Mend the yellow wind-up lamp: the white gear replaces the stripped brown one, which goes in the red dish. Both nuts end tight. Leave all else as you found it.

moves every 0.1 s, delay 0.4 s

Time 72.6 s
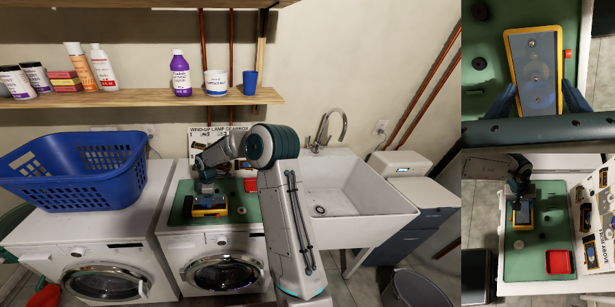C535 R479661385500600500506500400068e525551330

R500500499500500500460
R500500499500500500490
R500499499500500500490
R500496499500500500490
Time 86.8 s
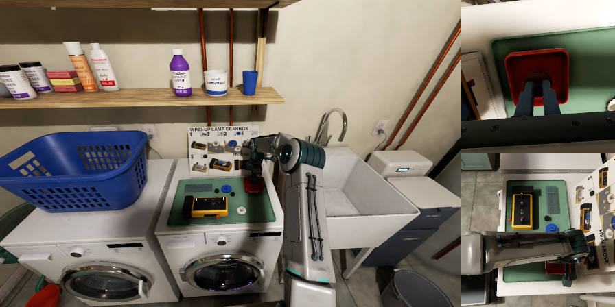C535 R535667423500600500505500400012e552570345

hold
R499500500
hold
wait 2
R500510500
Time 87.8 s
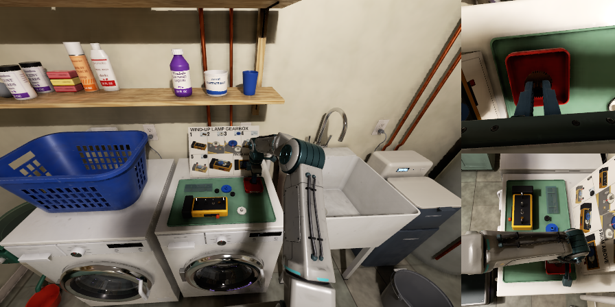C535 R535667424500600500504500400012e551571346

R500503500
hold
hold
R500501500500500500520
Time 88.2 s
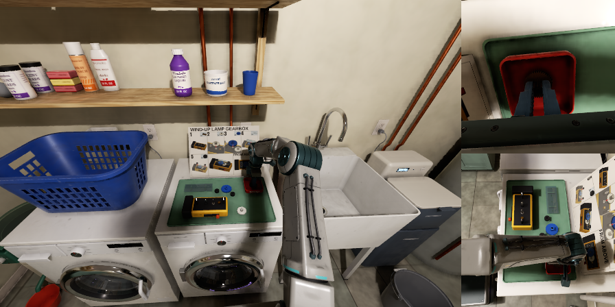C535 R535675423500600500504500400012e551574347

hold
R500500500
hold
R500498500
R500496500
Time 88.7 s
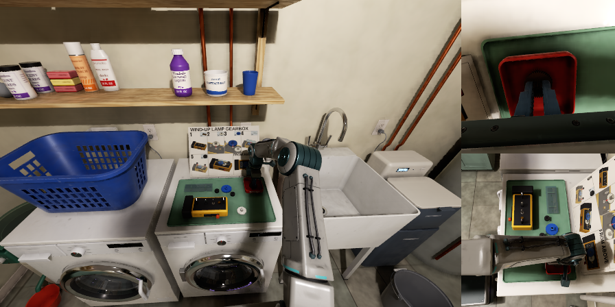C535 R535675423500600500505500400032e551574347

R500493500
R500489500
R499487496
R496486489
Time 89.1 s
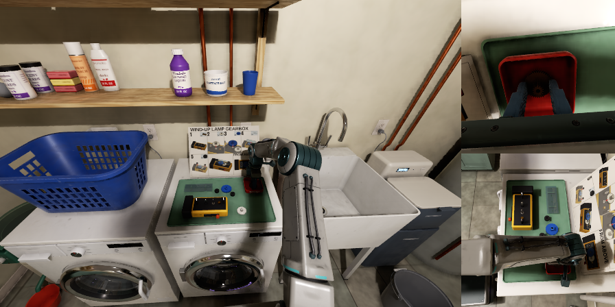C535 R535675423500600500505500400032e551574347

R491488477
R485490467
R482492459
R480495456
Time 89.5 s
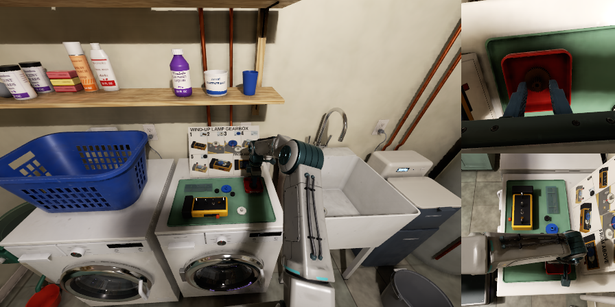C535 R535670422500600500504500400032e551572346

R480498454
R480499454
R482501457
R483503461
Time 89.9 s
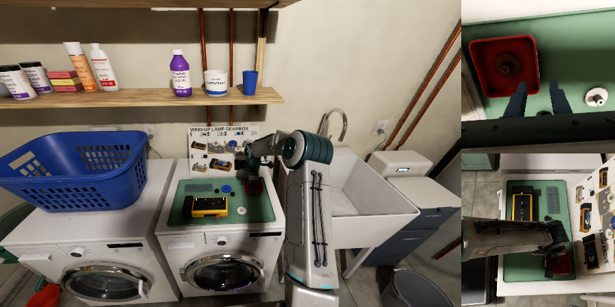C535 R527666406500600501505501400032e549557336

R487506470
R491507480
R496506490
R498504496
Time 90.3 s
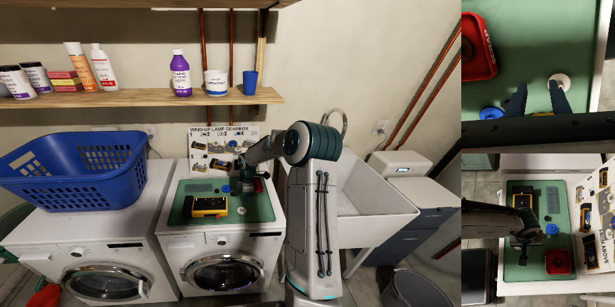C535 R520666390500600501505501400032e546550329

hold
R500500500
hold
hold
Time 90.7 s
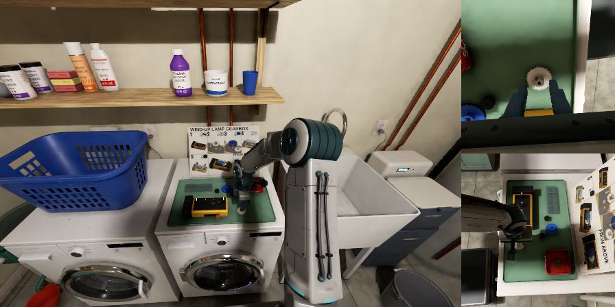C535 R517669382500600500505500400032e544547326

hold
R501500500
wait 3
R499504499
R497509498
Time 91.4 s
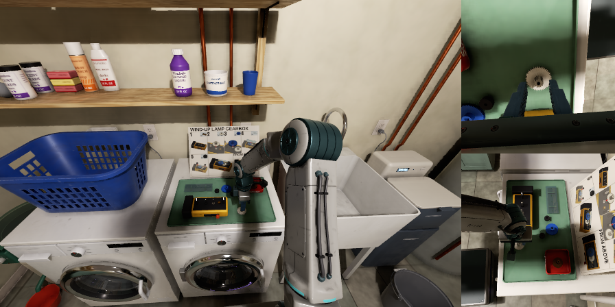C535 R517669382500600500505500400032e544547326

R498513498
R499513499
R500511500
R500507500
R500503500
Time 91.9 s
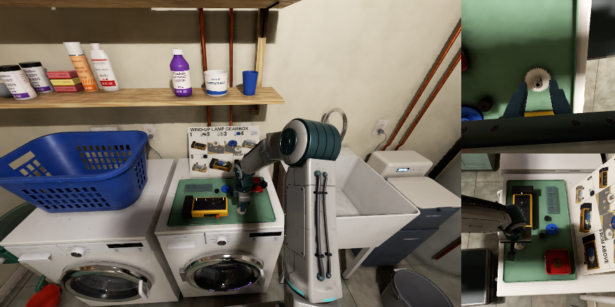C535 R516671382500600500505500400032e543548328

hold
hold
R500500500500500500468
hold
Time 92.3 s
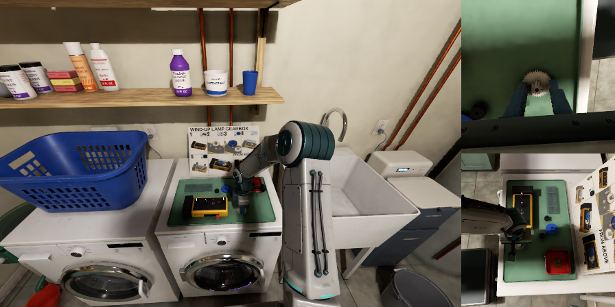C535 R516675381500600500505500400032e543550329

hold
hold
R500499500
R500495500
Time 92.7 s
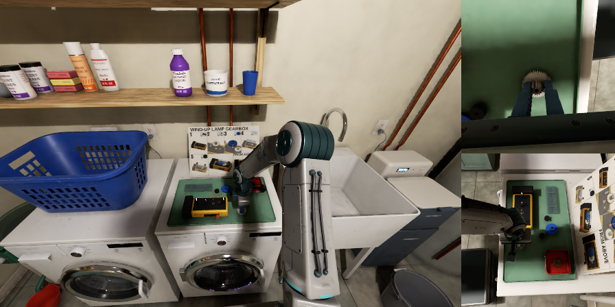C535 R516675381500600500505500400012e543550330

R500488500
R498476500
R494464500
R485456501
R475455502
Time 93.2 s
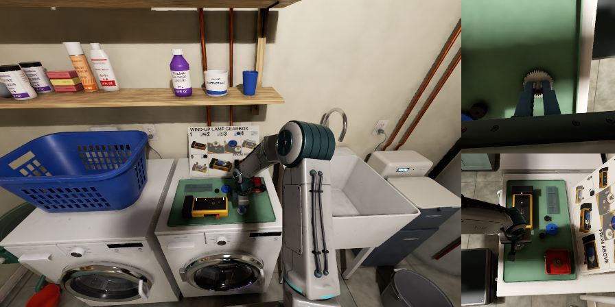C535 R516673381500600500505500400012e543549328

R462463503
R454474504
R448487505
R449497504
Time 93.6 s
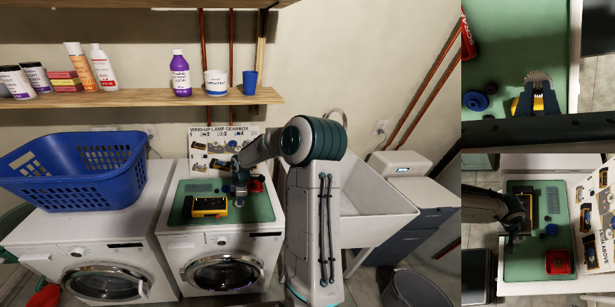C535 R512659382500600500505500400012e542543322

R459506503
R472511502
R486511502
R496507501
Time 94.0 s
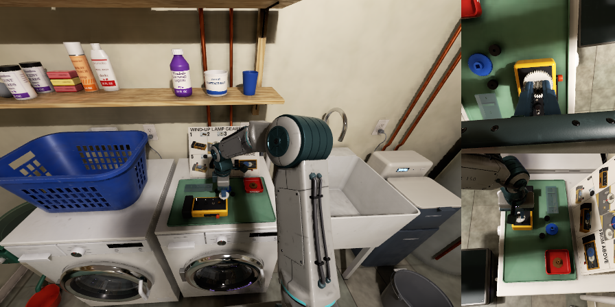C535 R492649384500600500505500400012e535542321

hold
hold
R500500500
hold
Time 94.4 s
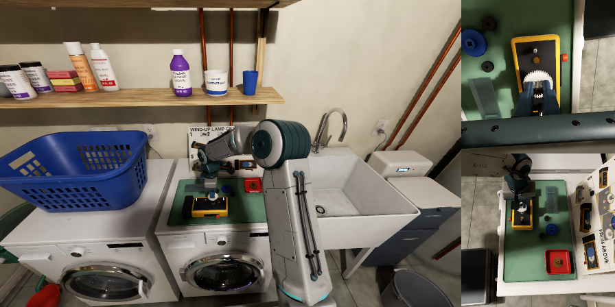C535 R482653384500600500504500400012e528546325

hold
R500502501
R499504501
R499506501
R500506501
R500506500
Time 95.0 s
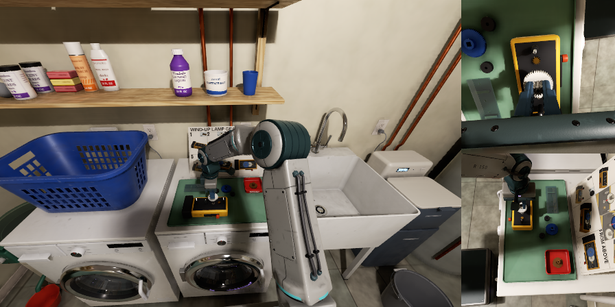C535 R482654384500600500505500400012e528547326

R500506500
R500505500
R501505500
R500507500
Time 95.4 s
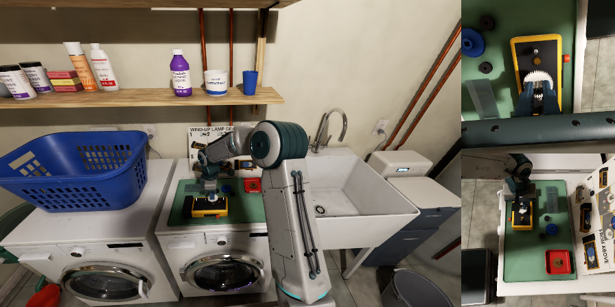C535 R482656385500600500505500400012e528548327

R500499501
hold
hold
hold
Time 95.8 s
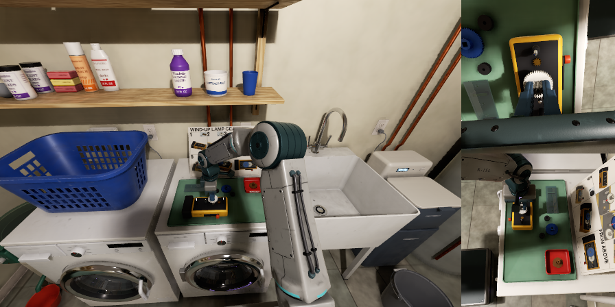C535 R482657385500600500505500400012e527548328

hold
hold
R500497500
R500495500
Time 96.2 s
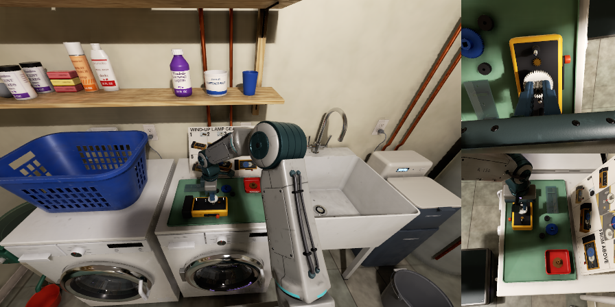C535 R482657385500600500505500400012e527548328

R500495500
hold
hold
hold
R500500499
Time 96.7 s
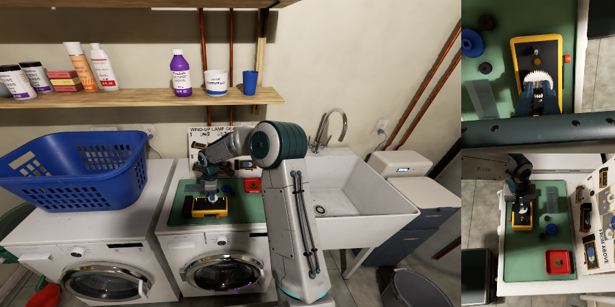C535 R482656385500600500505500400012e528548327

R500501499
R501502499
R501504499
R500506500
R500506500
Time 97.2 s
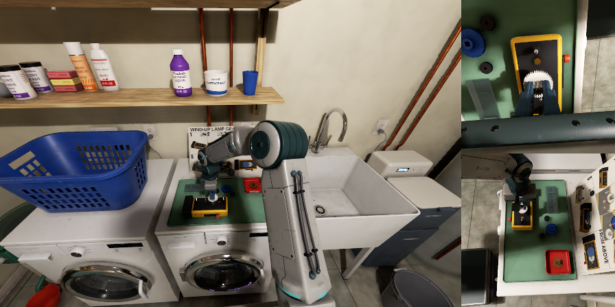C535 R482655385500600500505500400012e528548327

R500506500
R500505500
R500505500
R500506500
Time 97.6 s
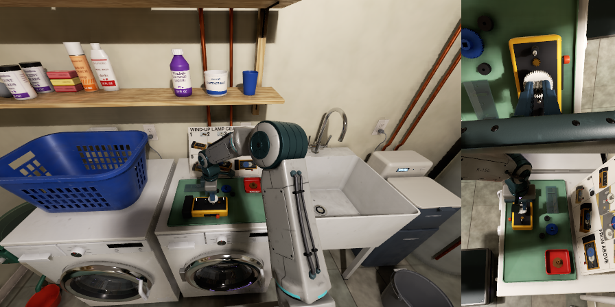C535 R482657384500600500505500400012e527548327

R500506500
R500505500
R501505500
R501506500
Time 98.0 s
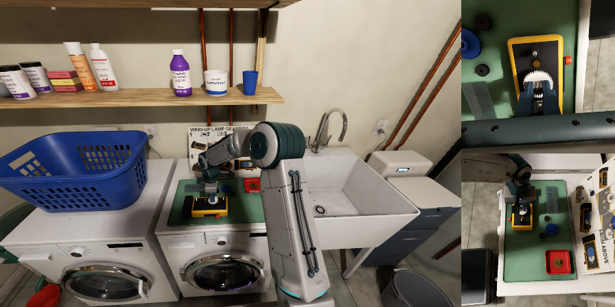C535 R482660384500600500505500400012e527549329

R501506500
R500506500
R500504500
hold
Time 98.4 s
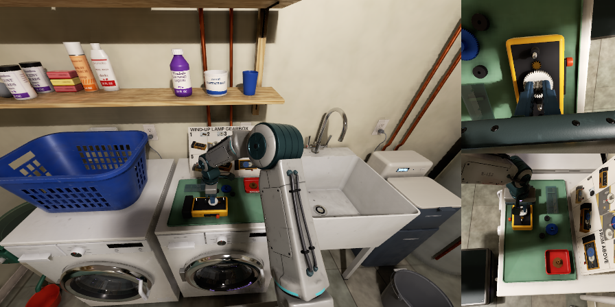C535 R482662385500600500505500400012e527550329

hold
R500500500500500500524
hold
hold
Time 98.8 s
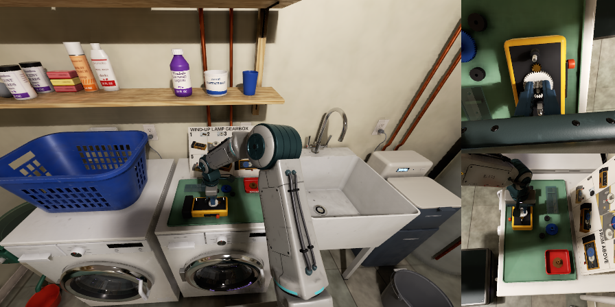C535 R482664385500600500505500400012e526551330

hold
R500499500
R500497500
R500494500
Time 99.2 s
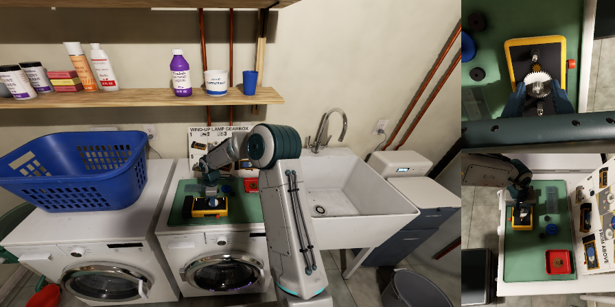C535 R482664385500600500505500400036e526551330

R501490499
R501487501
R504486509
R509486521
R515490535
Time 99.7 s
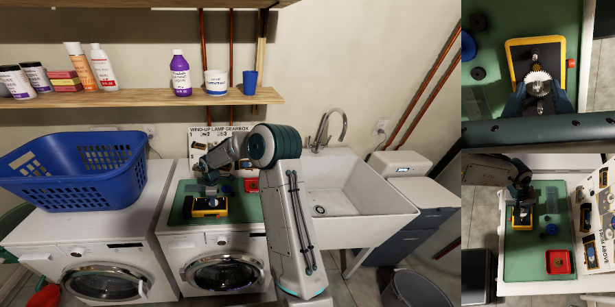C535 R482663385500600500505500400036e527551330

R520495545
R523503550
R522511550
R519521543
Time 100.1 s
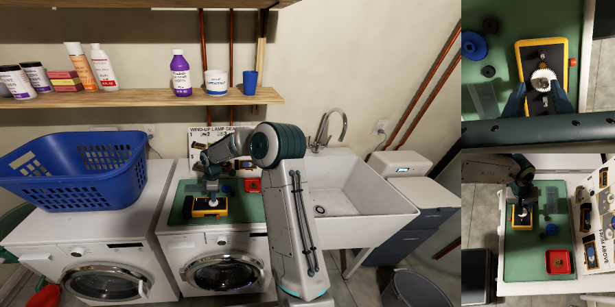C535 R484657389500600500505500400036e528550329

R514528534
R508527520
R503521509501501500500
R501511502
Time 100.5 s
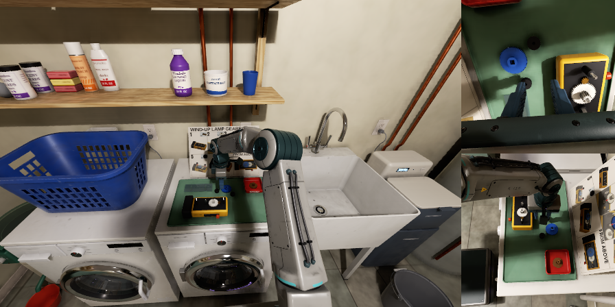C535 R494659411500600500505500400036e532564342

R500504500
hold
hold
R500507499
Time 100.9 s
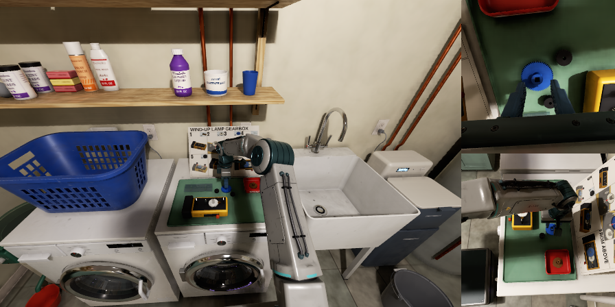C535 R497669418500600499504499400036e532571346

R500514498
R500516499
R500512500
R501506500
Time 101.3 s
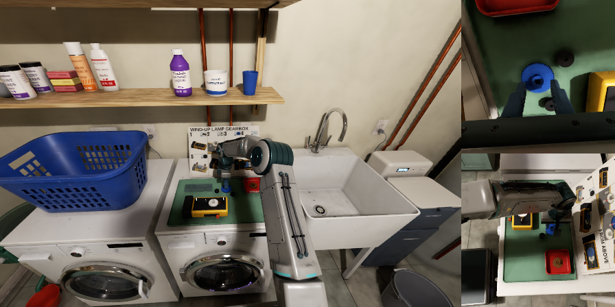C535 R497670418500600500504500400036e531571347

hold
hold
hold
R500500500500500500464
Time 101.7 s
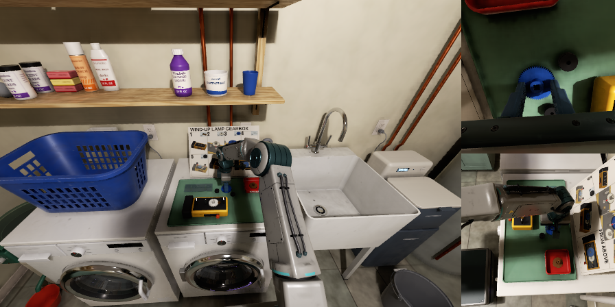C535 R497675418500600500504500400036e531574348

hold
hold
hold
R500499500
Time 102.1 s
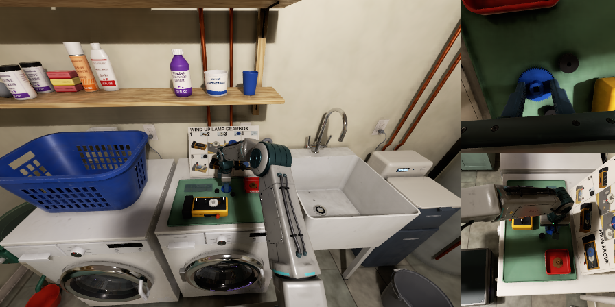C535 R497676418500600500504500400019e531574348

R500495500
R500489499
R498478497
R496469494
R490464486
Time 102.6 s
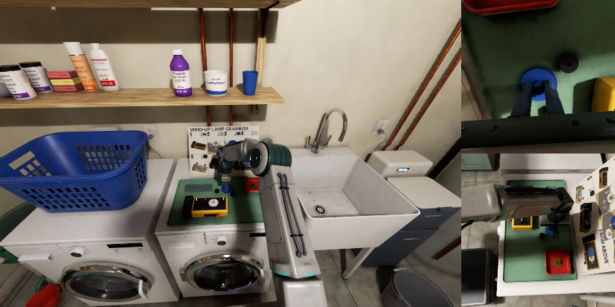C535 R497676418500600500504500400018e531574348

R484464477
R478468469
R476475465
R474482462499501500500
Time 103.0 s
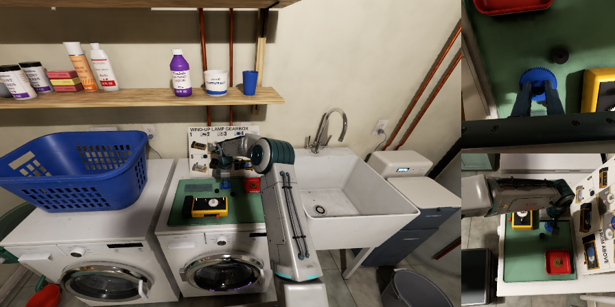C535 R495664415500600500503500400018e531566343

R473487461
R473493461
R475498464
R481503473
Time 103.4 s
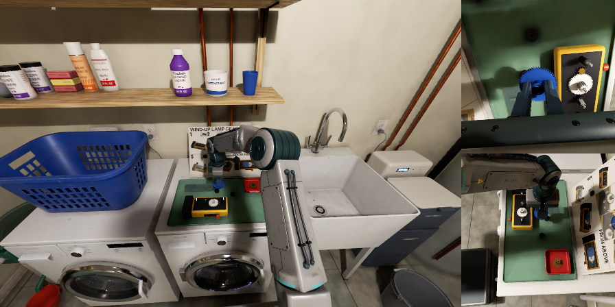C535 R485653401500600500503500400018e528554334

R488507482
R494508491500500500500
R498506497
hold
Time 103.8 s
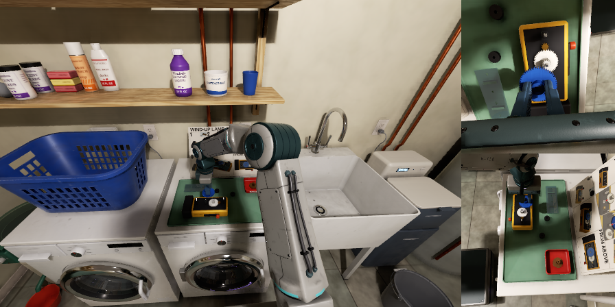C535 R476651387500600500503500400018e525549328

R500501500
hold
hold
hold
